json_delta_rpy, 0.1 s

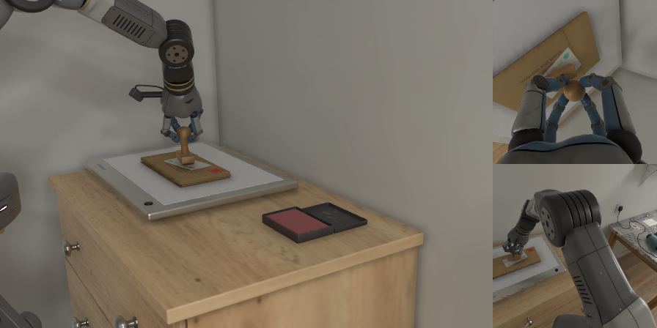R 310 464 105, -17 50 -85, 52 78 35, 25, tips 0 -20 122, 19 0 122, 0 18 122, -20 0 122. Camera 765 -675 385, -26 92 -28, 96 26 -3

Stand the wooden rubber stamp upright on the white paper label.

{"arm": {"position": {"x": 0.2, "y": 0.1, "z": -1.1}, "rotation": {"roll": 0.5, "pitch": 0.0, "yaw": 0.0}, "grip": 0.08, "thumb": {"thumb_x": 0.0, "thumb_y": -3.1, "thumb_z": 1.5}, "index": {"index_x": 5.0, "index_y": 0.0, "index_z": 2.3}, "middle": {"middle_x": 0.0, "middle_y": 4.5, "middle_z": 2.1}, "ring": {"ring_x": -4.5, "ring_y": 0.0, "ring_z": 2.4}}}
